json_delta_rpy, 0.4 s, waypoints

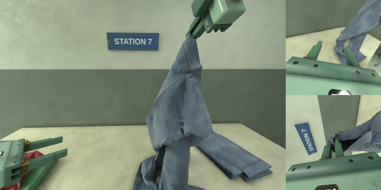R 507 -173 1468, 89 2 -46, -45 -14 -88, 11. L 429 248 1134, 68 -69 -25, -72 -70 0, 66. Base. Head -3 17. Camera 175 -5 1381, 95 -5 -30, -5 -100 0

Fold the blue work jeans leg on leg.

{"right": {"position": {"x": -1.4, "y": -18.0, "z": 13.5}, "rotation": {"roll": -6.4, "pitch": -0.4, "yaw": -12.6}, "grip": 0.05}, "left": {"position": {"x": -0.2, "y": 0.1, "z": 0.3}}, "base": {"forward": 0.0, "left": 0.2, "turn_left": 0.0}, "head": {"pan": 0.0, "tilt": 0.1}}
